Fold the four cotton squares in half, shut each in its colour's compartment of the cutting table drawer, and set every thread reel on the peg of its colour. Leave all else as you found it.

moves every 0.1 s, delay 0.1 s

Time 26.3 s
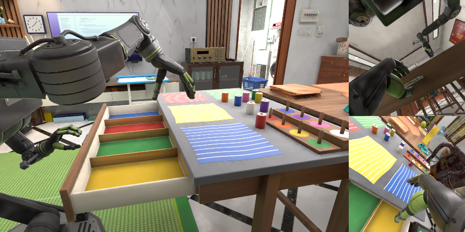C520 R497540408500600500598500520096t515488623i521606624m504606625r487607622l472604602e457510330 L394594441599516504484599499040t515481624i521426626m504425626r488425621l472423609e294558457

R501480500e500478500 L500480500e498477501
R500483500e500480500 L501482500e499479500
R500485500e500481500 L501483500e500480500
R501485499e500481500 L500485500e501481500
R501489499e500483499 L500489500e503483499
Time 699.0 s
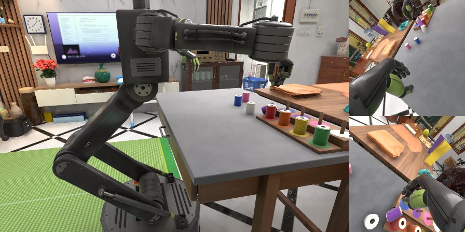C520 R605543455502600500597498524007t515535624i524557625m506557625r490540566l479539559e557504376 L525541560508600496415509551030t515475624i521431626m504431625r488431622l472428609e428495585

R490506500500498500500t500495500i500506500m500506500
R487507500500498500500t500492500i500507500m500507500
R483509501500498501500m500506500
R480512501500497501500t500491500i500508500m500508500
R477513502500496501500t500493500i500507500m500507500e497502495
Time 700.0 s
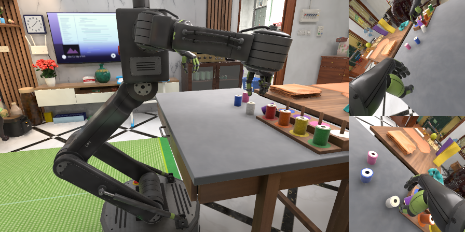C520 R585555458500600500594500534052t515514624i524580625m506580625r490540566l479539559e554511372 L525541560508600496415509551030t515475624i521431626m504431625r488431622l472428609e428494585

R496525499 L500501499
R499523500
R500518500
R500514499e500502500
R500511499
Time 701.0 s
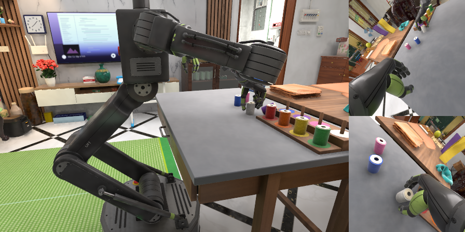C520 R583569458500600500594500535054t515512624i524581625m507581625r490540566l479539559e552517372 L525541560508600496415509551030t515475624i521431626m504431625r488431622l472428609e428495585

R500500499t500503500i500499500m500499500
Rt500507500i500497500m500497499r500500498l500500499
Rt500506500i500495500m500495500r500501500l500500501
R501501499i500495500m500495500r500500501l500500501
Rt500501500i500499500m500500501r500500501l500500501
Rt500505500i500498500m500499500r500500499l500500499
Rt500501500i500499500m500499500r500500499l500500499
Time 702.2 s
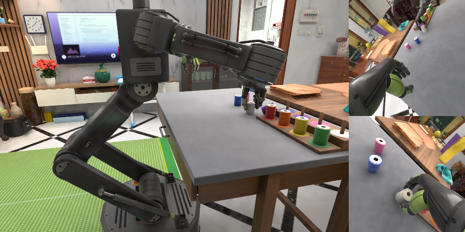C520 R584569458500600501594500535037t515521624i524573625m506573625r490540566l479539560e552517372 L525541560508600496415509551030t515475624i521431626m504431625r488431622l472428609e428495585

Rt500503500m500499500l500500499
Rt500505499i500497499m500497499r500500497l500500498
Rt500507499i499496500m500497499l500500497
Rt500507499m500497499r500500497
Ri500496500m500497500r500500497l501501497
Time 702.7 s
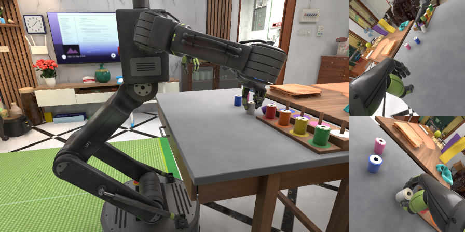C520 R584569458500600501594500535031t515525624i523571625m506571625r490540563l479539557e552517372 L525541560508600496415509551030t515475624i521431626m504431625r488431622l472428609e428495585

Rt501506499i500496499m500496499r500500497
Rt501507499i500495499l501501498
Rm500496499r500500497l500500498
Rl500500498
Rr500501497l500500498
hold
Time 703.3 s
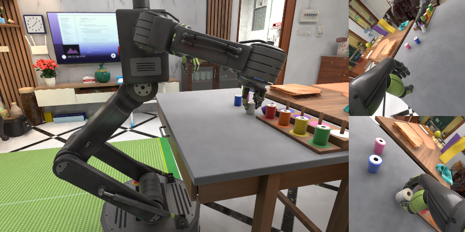C520 R584569458500600501594500535030t515525624i524570625m507570625r490540559l479540553e552517372 L525541560508600496415509551030t515475624i521431626m504431625r488431622l472428609e428495585

R500497500
R500492500r500501498l500501499
R500488500
R500486499499500499500
R501481498r499502499l500501499
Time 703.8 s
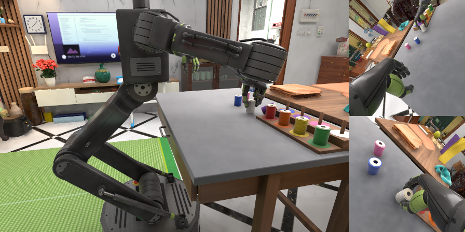C520 R584565459500600500594500535030t515525624i524570625m507570625r490542556l479541551e553514373 L525541560508600496415509551030t515475624i521431626m504431625r488431622l472428609e428495585

R501476498500500500500
R501470498
R502468495500501501500e503479498
R507469487500503500500
R512475478500504500500
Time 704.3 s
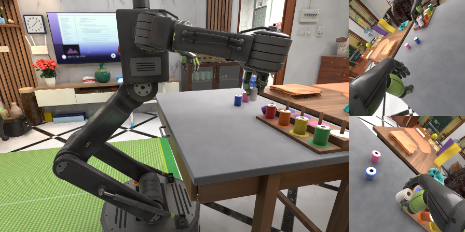C520 R585549457500600500594500534030t515525624i524570625m507570625r490543556l478542551e554506371 L525541560508600496415509551030t515475624i521431626m504431625r488431622l472428609e428495585

R514484471501505500500
R516492467500506500500
R517497466500506500500
R517500466500507500500
R518501466500508500500
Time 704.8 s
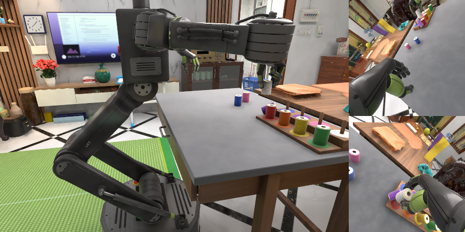C520 R593543440500600500597500523030t515525624i524570625m507570625r490543556l478542551e547503359 L525541560508600496415509551030t515475624i521431626m504431625r488431622l472428609e428495585

R520502466500508499500e487495482
R519504465500508499500
R518502465500508500500
R518502466500508500500
R518504466500508499500
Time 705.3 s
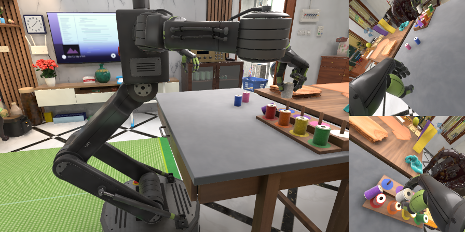C520 R604541421501600500600499508030t515525624i524570625m507570625r490543556l478542551e540501351 L525541560508600496415509551030t515475624i521431626m504431625r488431622l472428609e428495585

R518505466500508499500
R518504466500508500500
R516503467500507500500
R516504466500506499500
R516505467500505499500e492496493
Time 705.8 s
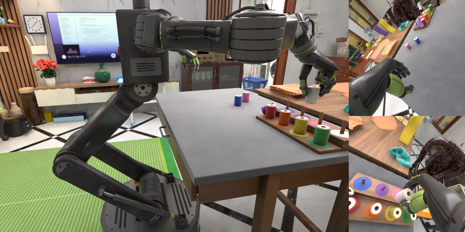C520 R614542402501600500600499494030t515525624i524570625m507570625r490543556l478542551e536502347 L525541560508600496415509551030t515475624i521431626m504431625r488431622l472428609e428495585

R516506468500504500500
R516506471500503500500
R514508474500503500500
R510509479
R507511486
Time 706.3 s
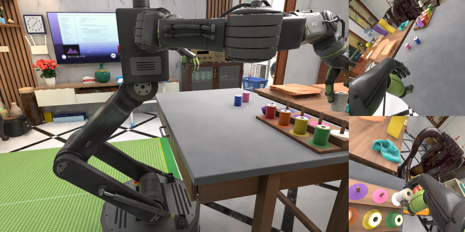C520 R622544386501600501599499487030t515525624i524570625m507570625r490543556l478542551e534501345 L525541560508600496415509551030t515475624i521431626m504431625r488431622l472428609e428494585

R504510492
R501509497
R500507499
hold
hold
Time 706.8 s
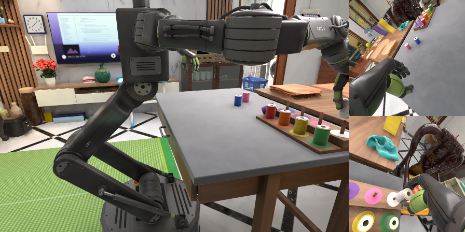C520 R624547383501600500599499487030t515525624i524570625m507570625r490543556l478542551e533502345 L525541560508600496415509551030t515475624i521431626m504431625r488431622l472428609e428494585

hold
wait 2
R500505501
R500506501
hold
hold
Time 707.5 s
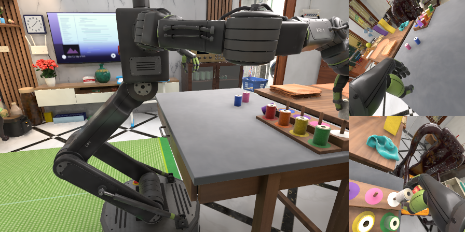C520 R624548384501600500599499487030t515525624i524570625m507570625r490543556l478542551e534502345 L525541560508600496415509551030t515475624i521431626m504431625r488431622l472428609e428494585

hold
R500503501
R502504501
R502505501m500498500
R501507501
R500508500
R500508500
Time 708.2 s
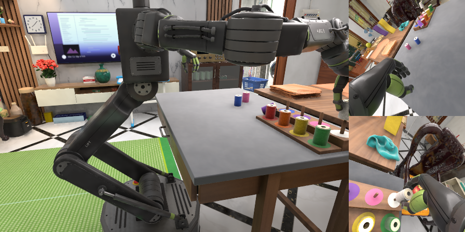C520 R624549384501600500599499487030t515525624i524570625m507570625r490543556l478542551e534503346 L525541560508600496415509551030t515475624i521431626m504431625r488431622l472428609e428494585

R500508500
R500509500
R500509499
R500509500
R500509501
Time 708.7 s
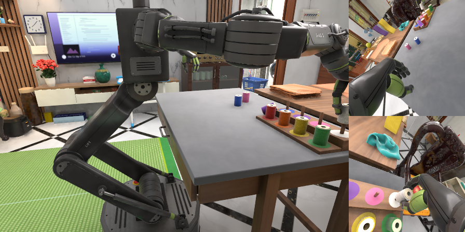C520 R624552384501600500599499487030t515525624i524570625m507570625r490543556l478542551e534504346 L525541560508600496415509551030t515475624i521431626m504431625r488431622l472428609e428494585

R500509501
R500508500
R500508500
R500509500
R500509500
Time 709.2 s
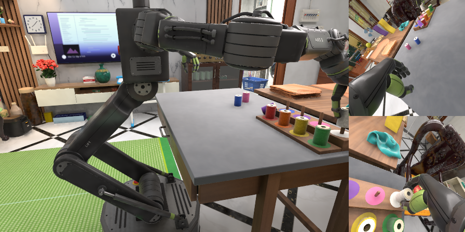C520 R624555384501600500599499487030t515525624i524570625m507570625r490543556l478542551e534505346 L525541560508600496415509551030t515475624i521431626m504431625r488431622l472428609e428494585

R500508500
R500509500
R500509500
R500509500
R500509500
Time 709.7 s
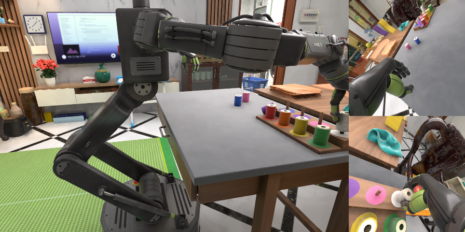C520 R625558384502600500599499487030t515525624i524570625m507570625r490543556l478542551e534506347 L525541560508600496415509551030t515475624i521431626m504431625r488431622l472428609e428494585

R500508500
R500507500
R500506500
R500506500
hold
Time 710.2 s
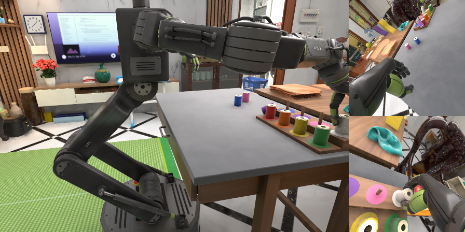C520 R625560384501600500599499487030t515525624i524570625m507570625r490543556l478542551e534507347 L525541560508600496415509551030t515475624i521431626m504431625r488431622l472428609e428494585

hold
R500504499
R500505499t501503500i500498500m500499500
Rt500499500i500501500m500501500
Rt500497500i500503500m500503500
Rt500496500i500505500m500505500
hold
Rt500497500i500501500m500502500r500498502l500499502
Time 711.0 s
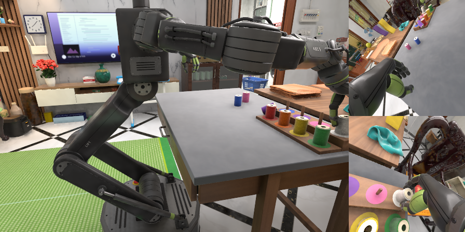C520 R625561384501600500599499487037t515522624i524574625m507574625r490543556l478542551e534507347 L525541560508600496415509551030t515475624i521431626m504431625r488431622l472428609e428494585

Rr500499504l500499503
Rt500498500r500498507l501498506
Rt500496500i500503500m500502500l500500504
Rr500500504l500500502
Rr500500502l500500502
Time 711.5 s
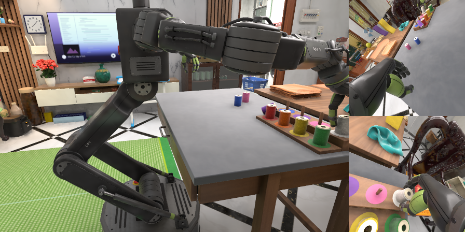C520 R625561384501600500599499487043t515518624i524575625m507576625r490541562l478540556e534507347 L525541560508600496415509551030t515475624i521431626m504431625r488431622l472428609e428494585

Rr500500502
hold
Rr500500502l500500502
hold
Rr500499501
Rl501499501
R500503500
R500497500
R500490500m500501500
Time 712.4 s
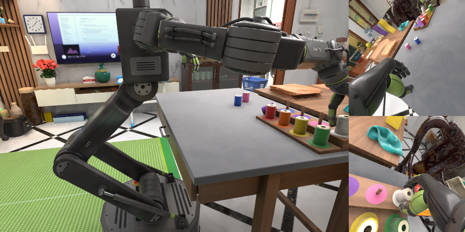C520 R625560384501600500599499487046t515516624i524577625m507577625r490540566l479539560e534506347 L525541560508600496415509551030t515475624i521431626m504431625r488431622l472428609e428494585

R499482500
R498477503t500498500i500502500m500502500e500489498
R493478516500502498500e502490500
R487482529500504497500t500496500i500504500m500503500e505495503
R484487536499505496500e508496506
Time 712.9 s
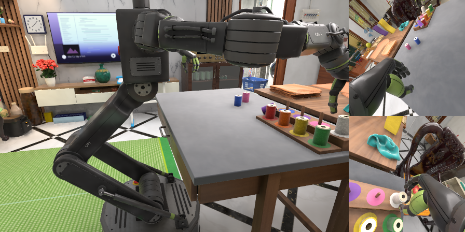C520 R623548389504600500599496485049t514515624i524579625m507579625r490540566l479539560e535502346 L525541560508600496415509551030t515475624i521431626m504431625r488431622l472428609e428495585

R483492537498505496500t501496500i500504500m500504500e510500509
R482494538498506495500e512502511
R482500538498506494500t500497500i500503500m500504500e514504514
R481503538498506492500e516506518
R481504538498506491500t500497500i500503500m500503500e518506522
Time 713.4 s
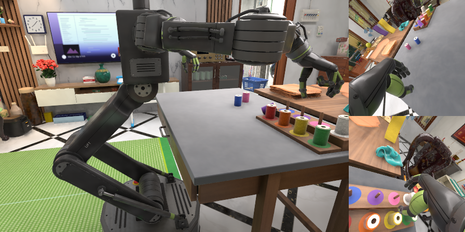C520 R613543410514599496595485474059t515510624i524584625m507584625r490540566l479539560e542504353 L525541560508600496415509551030t515475624i521431626m504431625r488431622l472428609e428495585

R481507538497506492500e521509527
R480507538497506491500t500496500i500503500m500503500e522510532
R478508538497506491500e522512536
R477511537497506491500t500497500i500503500m500503500e521513541
R478517535496505492500
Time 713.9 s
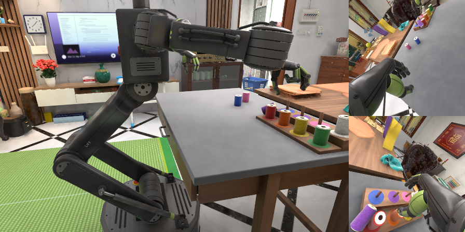C520 R603544431531594488588467465066t515506624i524587625m507588625r490540566l479539560e554510372 L525541560508600496415509551030t515475624i521431626m504431625r488431622l472428609e428495585

R480520533497504494500e516505542
R483522528498503495500t500499500e517482542
R487518522498503495500e517466541
R491513515498503497500e511473535
R494509510499502498500e506483525
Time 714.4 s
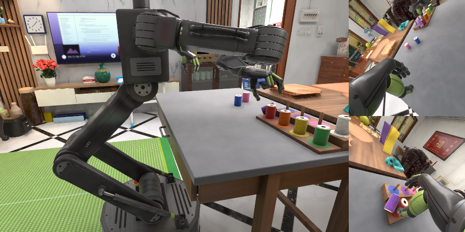C520 R594554446541589481580455461070t515505624i524589625m507589625r490540566l479539560e562503394 L525542560508600496415509551030t515475624i521431626m504431625r488431622l472428609e428495585

R497506505e503489514
hold
R500499499500500500500
hold
hold
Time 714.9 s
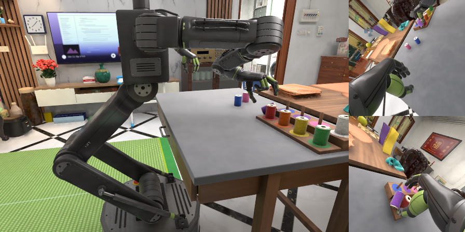C520 R593555448542588480579453460070t515504624i524589625m507589625r490540566l479539560e563500397 L525541560508600496415509551030t515475624i521431626m504431625r488431622l472428609e428495585

R500503500
R500504499e500496502
R501505498e501492503 Le500499500
R503506498e501492503
R502507498500500501500e500498502
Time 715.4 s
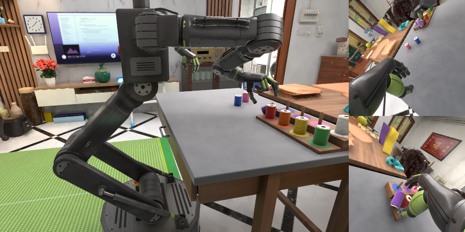C520 R593557448542588480579453460070t515504624i524589625m507589625r490540566l479539560e563499398 L525542560508600496415509551030t515475624i521431626m504431625r488431622l472428609e428495585

R502504499e500498501 Le500500500
R502506499
R502507499
R502506498
R502506498
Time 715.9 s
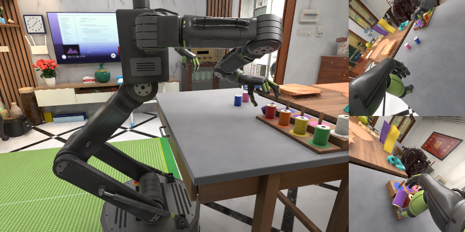C520 R594560448541589480579454460070t515504624i524589625m507589625r490540566l479539560e563499398 L525541560508600496415509551030t515475624i521431626m504431625r488431622l472428609e428495585

R502506498
R501506498
R501506498
R502506498
R502506498
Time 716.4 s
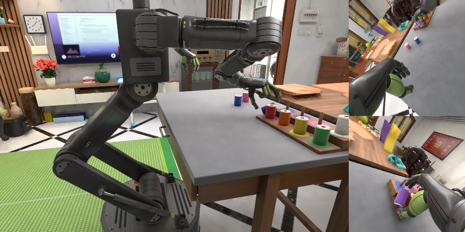C520 R595563447541589480579454460070t515504624i524589625m507589625r490540566l479539560e563501398 L525541560508600496415509551030t515475624i521431626m504431625r488431622l472428609e428495585

R502505498
R503505498
R502505498
R501504498
hold
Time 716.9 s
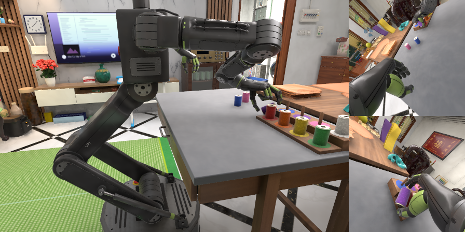C520 R597565447542589480579454460070t515504624i524589625m507589625r490540566l479539560e563502398 L525541560508600496415509551030t515475624i521431626m504431625r488431622l472428609e428495585

R500502499
hold
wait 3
R499500499
R499499498
R500499498499500500500
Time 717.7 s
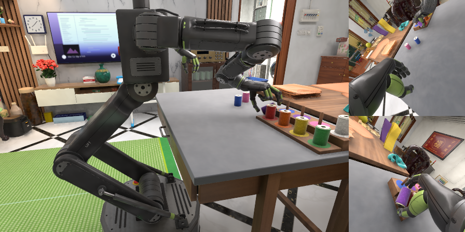C520 R597565447541589480579454460070t515504624i524589625m507589625r490540566l479539560e563502398 L525541560508600496415509551030t515475624i521431626m504431625r488431622l472428609e428495585

hold
hold
R501503499t500502500i500498500m500498500
R501504499t500504500i499498500l500500499
R500504499t500505500i500495500m500496500l500501500
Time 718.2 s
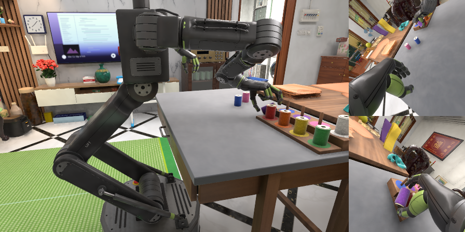C520 R597565446541588479579453461068t515505624i524588625m507588625r490540566l479539560e563502398 L525541560508600496415509551030t515475624i521431626m504431625r488431622l472428609e428495585

R500502499t500504500i500498500m500498500l500500499
Rt500502500i500498500m500497500l500500501
Rt500504500i500498500l500500499
Rt500502500i500497500m500497500l500500501
Rt500504500l500500499
Rt500507500i500496500m500496500r500500497l500500498
Rt500505500i500498500m500498500l501500497
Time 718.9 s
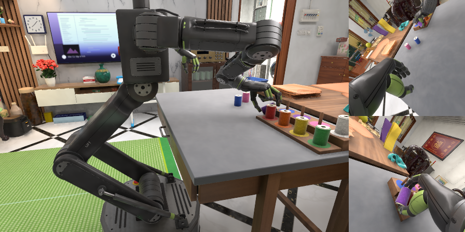C520 R597565446541589479579453461056t515512624i524583625m507583625r490540566l479539559e563503398 L525541560508600496415509551030t515475624i521431626m504431625r488431622l472428609e428495585

Rt500505500i500498500r500500497
Rt500507499i499496500m500496499r500500497l501501498
Rl500500498
Ri500495500r500500497l500500498
Rr500501497l500500498
Rl500501498
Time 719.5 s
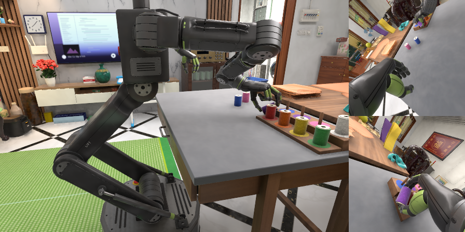C520 R597565446541588479579453461052t515514624i524581626m507581625r490540560l479540554e563503398 L525541560508600496415509551030t515475624i521431626m504431625r488431622l472428609e428495585

Rt501507500r500501498
R500498501501500501500
R499495502502500502500
R498492504502501503500r500501499l500501499
R496492507503502504500e501492504
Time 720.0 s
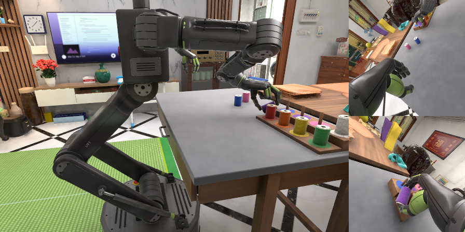C520 R597563447539590480580456459052t515514625i524580626m507581625r490541558l478541553e563501397 L525541560508600496415509551030t515475624i521431626m504431625r488431622l472428609e428495585

R491494509504503506500e501493506
R486497510505504508500e501492507
R484499510505504508500e501490509
R484500511505503508500e501487510 Le500501501
R484501511505503508500e502487511
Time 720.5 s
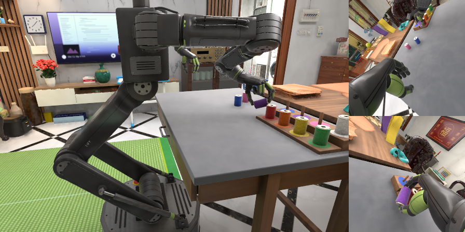C520 R589561454525596487582471451052t515514625i524581626m507581625r490542558l478541552e563497402 L525541560508600496415509551030t515475624i521431626m504431625r488431622l472428609e428494585

R483501512505504508500e501488512 Le500503501
R482501513504503507500e500488514
R481502511504503506500e500494511 Le500500500
R481503510504503505500
R484504510503502505500
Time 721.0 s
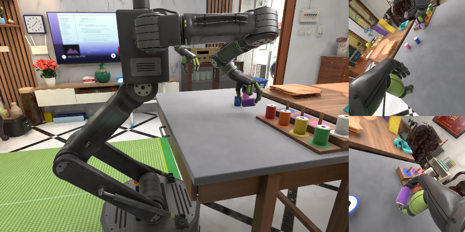C520 R579562461513599494582486444052t515514625i524581626m507581625r490542558l478541552e563494408 L525541560508600496415509551030t515475624i521431626m504431625r488431622l472428609e428495585

R483506510503502506500
R482506511503502506500
R482505511503502505500
R481505511503502505500
R482506510503502504500
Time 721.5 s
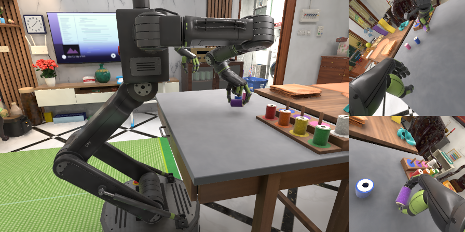C520 R568565468502600499580497440052t515514625i524581626m507581625r490542558l478541552e563498412 L525541560508600496415509551030t515475624i521431626m504431625r488431622l472428609e428495585

R483507509503502504500
R487509507502502503500
R491511505501501502500e499504508
R494510503
R497506502
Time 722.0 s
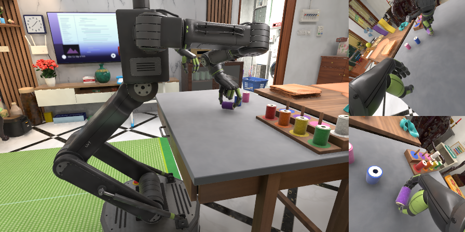C520 R562569472498600502579503438052t515514625i524581626m507581625r490542558l478541552e563502416 L525541560508600496415509551030t515475624i521431626m504431625r488431622l472428609e428496585

R499503501
hold
R500501499
hold
R500501499500500499500
R500502500500500498500
R499503500499500497500
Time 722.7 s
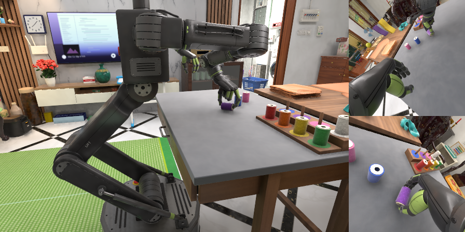C520 R562570472499600502579502438052t515514625i524581626m507581625r490542558l478541552e562503417 L525541560508600496415509551030t515475624i521431626m504431625r488431622l472428609e428495585

R499503499
R499503499
hold
R500502499
R500502499
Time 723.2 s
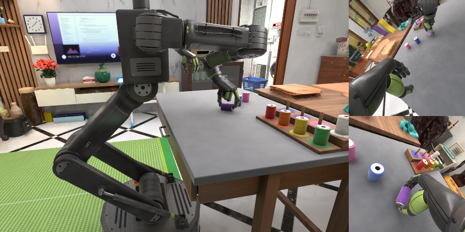C520 R561571472501600501579500438052t515514625i524581626m507581625r490542558l478541552e562503418 L525541560508600496415509551030t515475624i521431626m504431625r488431622l472428609e428495585

R500503499
hold
R500501499
hold
hold
hold
